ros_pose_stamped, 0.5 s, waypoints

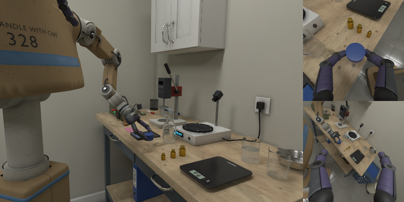R 277 -14 525, 21 87 -45, 93 -4 36, 126, tips 0 -74 146, 0 74 147. L 265 430 72, 75 -11 -65, -14 -99 0, 39, tips 0 33 146, 0 -23 146. Camera 558 -469 380, -29 94 -15, 95 30 1
right_pose: {position: {x: 0.2773, y: -0.0144, z: 0.5255}, orientation: {x: -0.548, y: -0.653, z: -0.468, w: 0.231}}
right_gripper: {position: 0.1261}
right_thumb: {thumb_x: 0.0000, thumb_y: -0.0744, thumb_z: 0.1461}
right_index: {index_x: 0.0000, index_y: 0.0736, index_z: 0.1467}
left_pose: {position: {x: 0.2647, y: 0.4297, z: 0.0716}, orientation: {x: 0.905, y: -0.066, z: 0.419, w: 0.029}}
left_gripper: {position: 0.0389}
left_thumb: {thumb_x: 0.0000, thumb_y: 0.0327, thumb_z: 0.1458}
left_index: {index_x: 0.0000, index_y: -0.0228, index_z: 0.1460}

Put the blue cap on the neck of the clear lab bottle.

right_pose: {position: {x: 0.2773, y: -0.0143, z: 0.5255}, orientation: {x: -0.548, y: -0.653, z: -0.469, w: 0.231}}
left_pose: {position: {x: 0.2738, y: 0.5079, z: 0.1456}, orientation: {x: 0.906, y: -0.025, z: 0.422, w: 0.011}}
left_gripper: {position: 0.0245}
left_thumb: {thumb_x: 0.0000, thumb_y: 0.0033, thumb_z: 0.1360}
left_index: {index_x: 0.0000, index_y: 0.0169, index_z: 0.1249}
